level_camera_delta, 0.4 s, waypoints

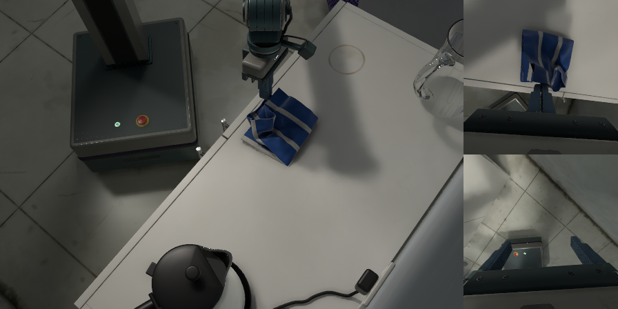R -701 979 430, 0 100 0, -99 0 -11, 110. L -14 951 582, -3 97 -23, -50 -21 -84, 2. Camera 1839, -8 91 42, 100 9 0

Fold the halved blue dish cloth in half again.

R500500500500500500500 L532460482486502503498
